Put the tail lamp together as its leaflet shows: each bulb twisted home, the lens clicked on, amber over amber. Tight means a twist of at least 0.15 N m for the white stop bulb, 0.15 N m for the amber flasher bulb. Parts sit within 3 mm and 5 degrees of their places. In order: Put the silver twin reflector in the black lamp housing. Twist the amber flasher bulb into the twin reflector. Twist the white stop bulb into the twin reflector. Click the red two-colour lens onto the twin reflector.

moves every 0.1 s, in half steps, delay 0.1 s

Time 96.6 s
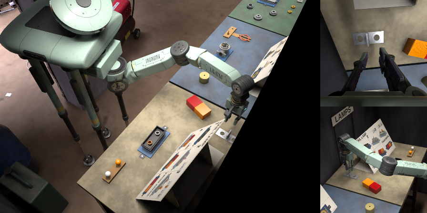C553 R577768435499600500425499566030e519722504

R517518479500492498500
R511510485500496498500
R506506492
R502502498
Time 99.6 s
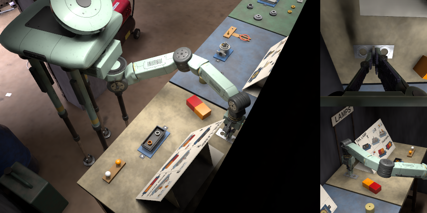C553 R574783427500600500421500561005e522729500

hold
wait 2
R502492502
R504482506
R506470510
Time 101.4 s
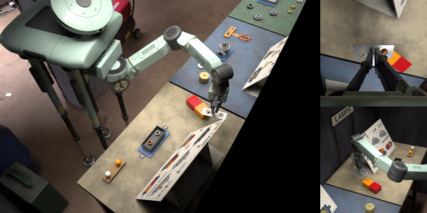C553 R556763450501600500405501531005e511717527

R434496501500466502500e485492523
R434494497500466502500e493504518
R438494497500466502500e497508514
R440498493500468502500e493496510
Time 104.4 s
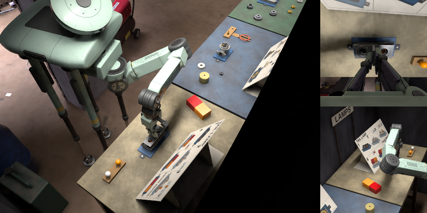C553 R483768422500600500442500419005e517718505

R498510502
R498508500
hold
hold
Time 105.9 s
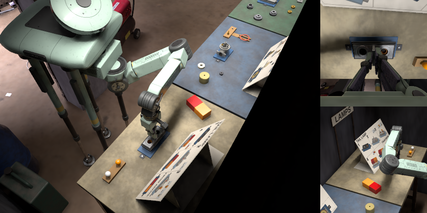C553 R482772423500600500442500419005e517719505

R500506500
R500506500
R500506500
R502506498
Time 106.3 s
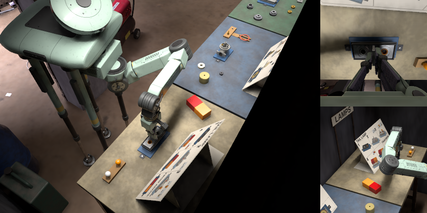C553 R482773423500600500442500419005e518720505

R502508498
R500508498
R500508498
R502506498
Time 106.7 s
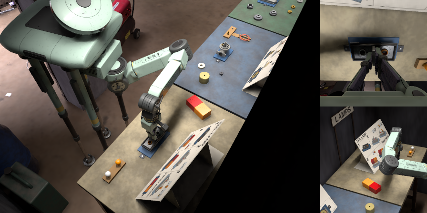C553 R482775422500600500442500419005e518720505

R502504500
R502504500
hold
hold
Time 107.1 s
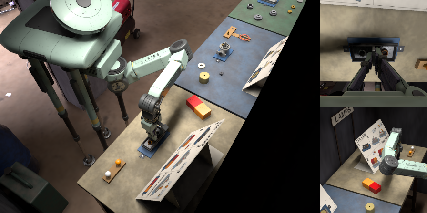C553 R482776422500600500442500419005e518721505

R502500500
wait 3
R502502500
R502504500
hold
R500502500
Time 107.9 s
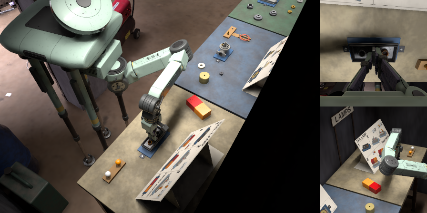C553 R482776423500600500442500419005e518721505

R500504500
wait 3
R500502500500500500539
R500500500
hold
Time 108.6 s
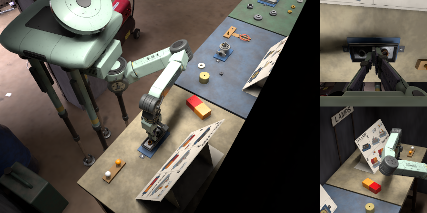C553 R482776423500600500442500419008e518721505

hold
hold
R500500500
R500498500
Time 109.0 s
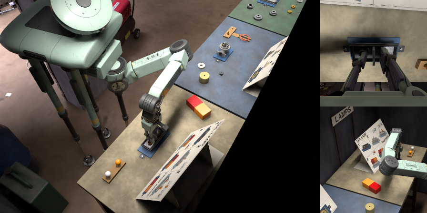C553 R482776423500600500442500419040e518721505

R500492500
R500484500
R500478500
R500472500
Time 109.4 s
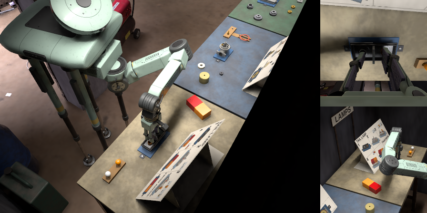C553 R482774423500600500442500419045e518720505

R500468500
R500478500
hold
hold
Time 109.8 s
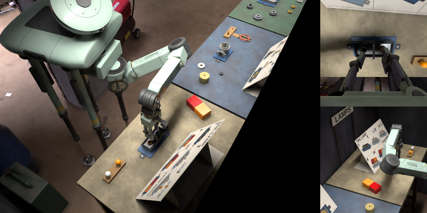C553 R482768423500600500442500419045e517718506

hold
R492498494500498500500e505508488
R483496487500494500500e509514474
R475494477500488500500e506510460
R464494468500484500500e500494452
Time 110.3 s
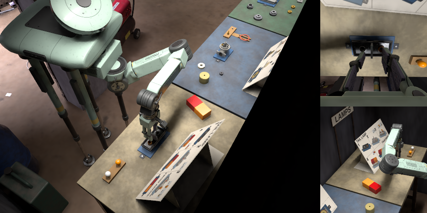C553 R480768421500600500444500417045e518719503

R452492456500480500500e495484436
R443492449500478500500e494494420
R439498449500476500500e494504414
R438502453500476500500e492510416
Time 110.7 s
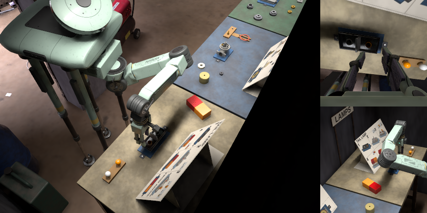C553 R471766412500600500456500410045e517718489

R438504453498476500500e484502423
R438506455498478500500e482506423
R436510455498478500500e480512421
R438518457500478500500e476508429
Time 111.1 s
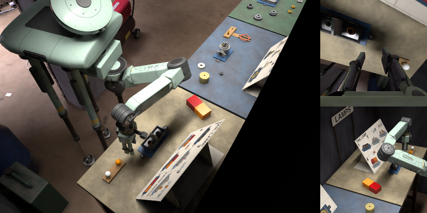C553 R457767402501600500473500404045e514719470

R444522465500482502500
R454520470498486502500
R469516480498490500500e486504469
R481512487498492500500e493514474
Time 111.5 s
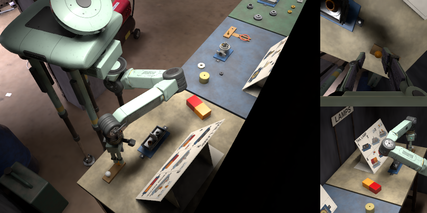C553 R445771394500600500487500401045e508719457

R490508495e499512488
hold
R500500500
hold
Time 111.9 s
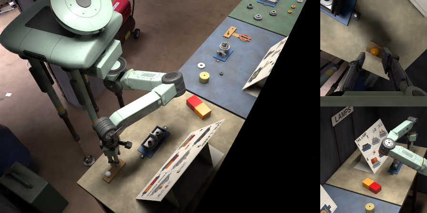C553 R442773392500600500491500400045e508721454

hold
R502504498500500500491
R502510498
R502516496
R500522496
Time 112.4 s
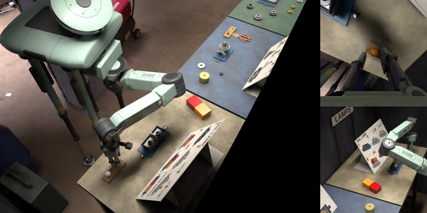C553 R442775392500600500491500400036e508722454

R500526496
R500524498
R500518498
R500512498
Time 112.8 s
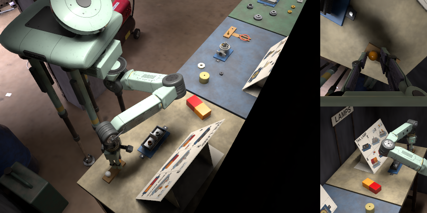C553 R442780391500600500491500400036e508724453

R500506500
hold
hold
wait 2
R500498502500500500494
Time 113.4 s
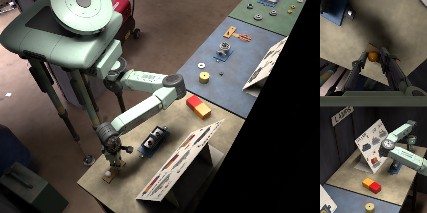C553 R442781391500600500491500400036e508724453

R500498504
hold
hold
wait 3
R500500500500500500489
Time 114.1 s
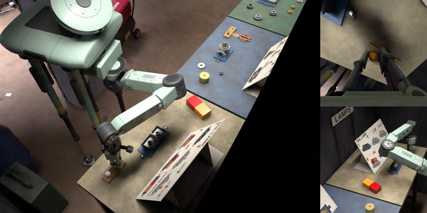C553 R442781391500600500491500400030e508724453

hold
hold
hold
hold
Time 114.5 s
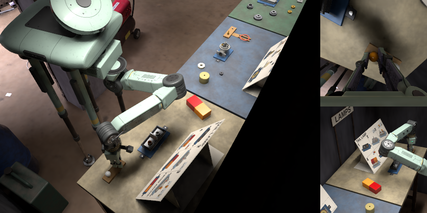C553 R442781391500600500491500400023e508724453

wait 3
R500498500
R502494502
R502490502
R500488500
R500484500
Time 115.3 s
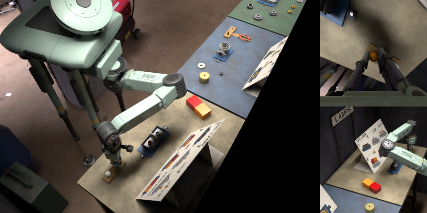C553 R443780391500600499491499400023e508724453

R498480500
R500476500
R502476500
R504480502
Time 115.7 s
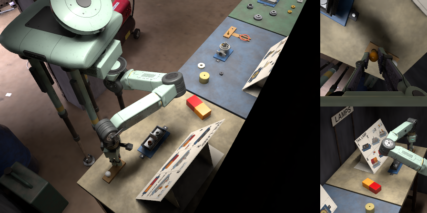C553 R442775391500600500491500400023e508722454

R508482506
R517478511e507500514
R523472515
R531472520
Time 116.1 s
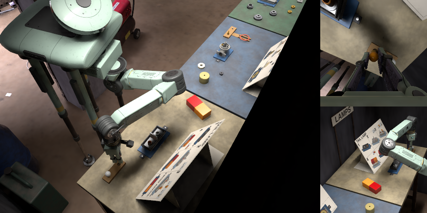C553 R445770393500600499491499400023e508720456

R541476528
R548484532
R550492534502500500500
R550496536
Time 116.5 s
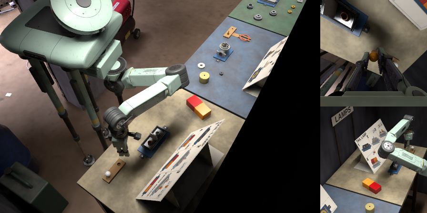C553 R453765398500600499491499400023e512720465

R550496536
R550496534e521518549
R552498535
R550500536
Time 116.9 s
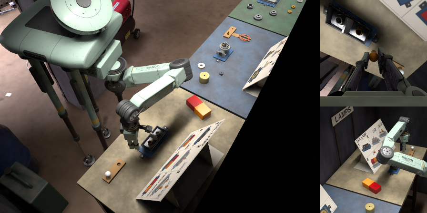C553 R464764406500600500491500400023e517723477

R546502536
R540510530
R531514522
R523514517
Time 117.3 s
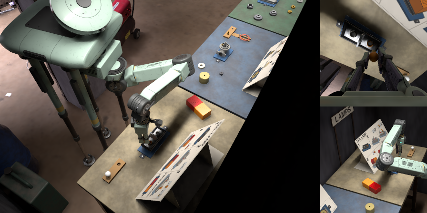C553 R474765414500600500491500400023e520727488

R515512511e501498522
Re499492512
hold
hold
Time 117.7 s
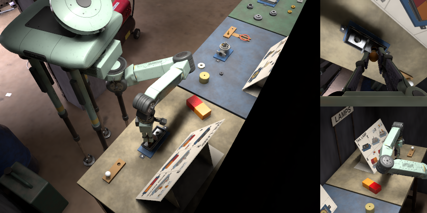C553 R478768416500600500491500400023e521727493

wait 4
R502504500
R504506500
R504508500
R502508500
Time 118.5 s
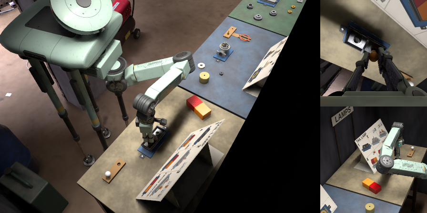C553 R478768416500600500491500400023e521728493

R500506500
R500504500
R500504500
R500504500
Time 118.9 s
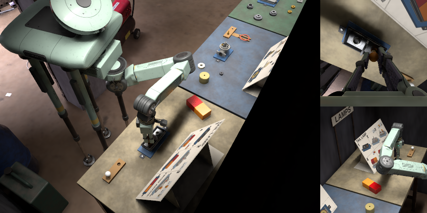C553 R478770416500600500491500400023e521728493

hold
R500502502
hold
R500500500
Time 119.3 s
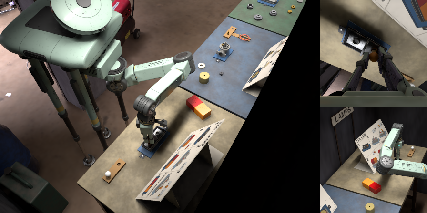C553 R478770416500600500491500400023e521729493

hold
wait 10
R498502498
R496504496
hold
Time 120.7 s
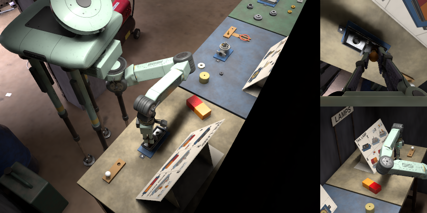C553 R478771416500600500491500400023e521729493

hold
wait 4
R502502500
hold
R500504500
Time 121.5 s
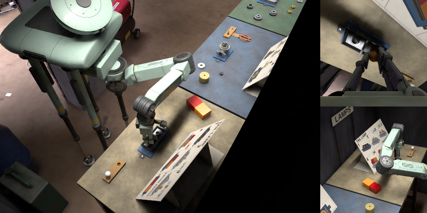C553 R478771416500600500491500400023e521729493

hold
R500504500
hold
R500504500
R498506500
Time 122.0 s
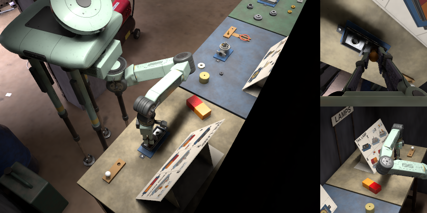C553 R478771416500600500491500400023e522729493

R498506500
hold
R500502500
hold
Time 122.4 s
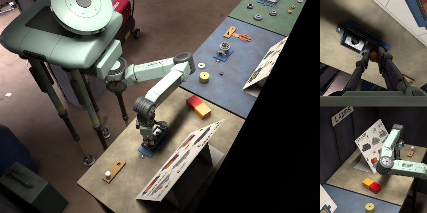C553 R478773416500600500491500400023e522729493

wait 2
R500502498
R500504498
R498506500
R498506500
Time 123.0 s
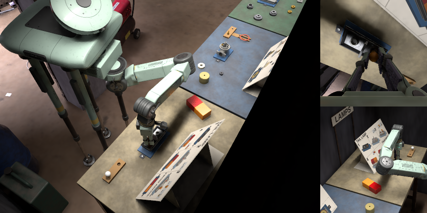C553 R478773416500600500491500400023e522729493

R498506500
R498506500
R498506500
hold
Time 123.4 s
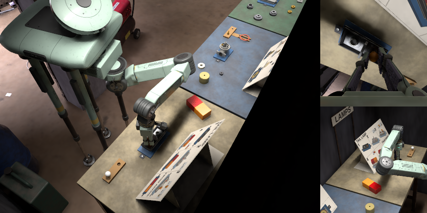C553 R478774416500600500491500400023e522730493

R498504500
R498504498
R498506498
hold
R498508500
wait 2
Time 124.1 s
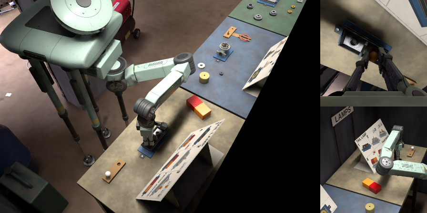C553 R478775416500600500491500400023e522730493

R498508498500510500509
R500508498500520500500
R500508498500524502500
R500506498500524500500
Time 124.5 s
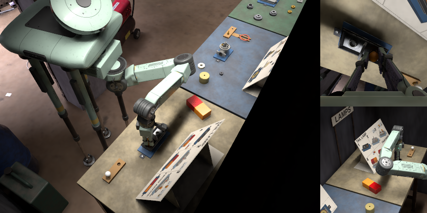C553 R478775416500600500481500402023e522731492

R500504498500522500500e500496504
R500504500498522500500e495482510
R500504500498514500500
hold
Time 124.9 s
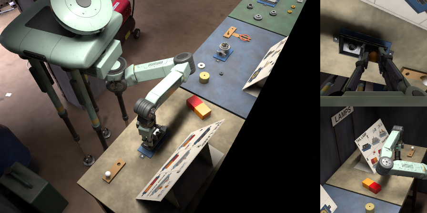C553 R478775416500600500466500406023e522730493

hold
R500504500500510500500
R500504500500520500500
R500504500500522500500
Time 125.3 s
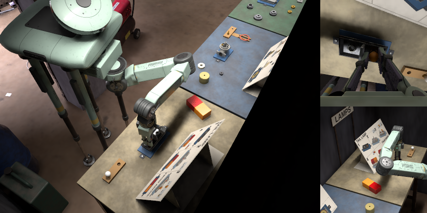C553 R478775416500600500461500408023e522730493

R500504500500524500500
R500504500500524500500
R500502500500522500500
hold
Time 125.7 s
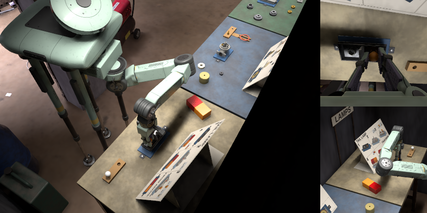C553 R478775416500600500445500416023e522732493

R500502500500504500500
hold
hold
R500502500500510500500
R500502500500520500500e496488502
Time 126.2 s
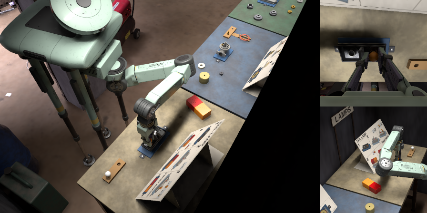C553 R478775416500600500442500418023e523733492

R500502498500524500500e492474508
R500502498500524500500
R500502498500522500500
R500502498500520500500
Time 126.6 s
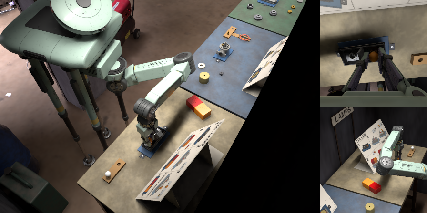C553 R478775416500600500430500429023e522730493

R498502498500514500500
hold
hold
R500502500500510500505
